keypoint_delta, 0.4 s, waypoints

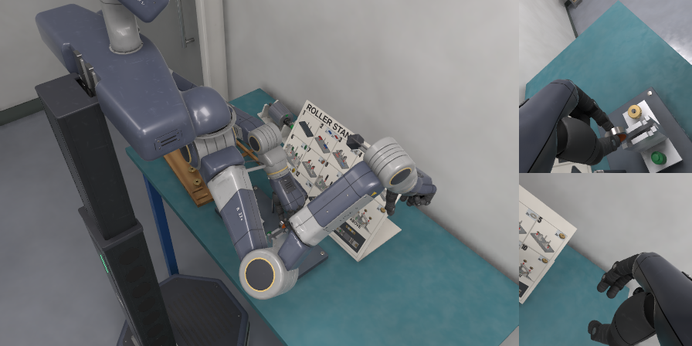R 304 762 651, 0 100 0, 79 0 61, 37, tips 15 21 124, 24 73 125, 6 73 125, -10 41 66, -22 39 59. L 69 982 786, -1 100 1, -61 -2 79, 0, tips 17 -36 125, 17 -56 126, 6 -45 63, -10 -43 56, -22 -41 51. Base. Camera 1130, 0 71 70, 100 0 0

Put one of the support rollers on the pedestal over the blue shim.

R500500500497501497505501502t500500500i500500500m501499500r500500500l500500500 L522510481468489540472499533t501488496i502511496m500500500r500500500l500500500 B500500500
